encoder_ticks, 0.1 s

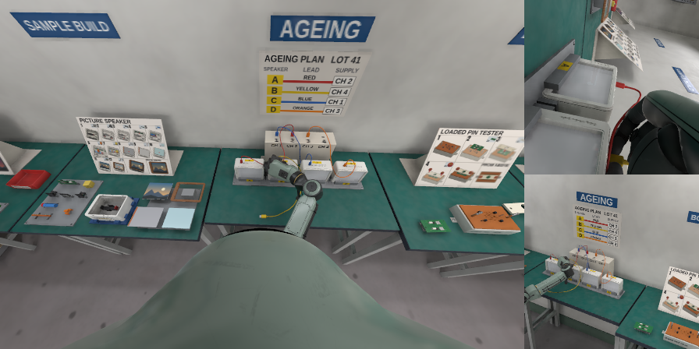R joints 30 6 100 74 -71 -135, 660 -78 904, 93 2 -37, 6 97 21, 0, tips 19 42 127, 26 70 130, 8 53 81, -14 50 72. Torso joints 604. Base. Camera 103 -1 1574, 58 -1 -82, -2 -100 0
2384,2120,3188,2885,1237,507,0,19,42,127,26,70,130,8,53,81,-14,50,72,604,0,0,2048

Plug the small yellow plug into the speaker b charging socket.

2384,2121,3186,2888,1237,505,19,23,28,130,24,84,130,8,53,88,-14,48,80,605,0,0,2048
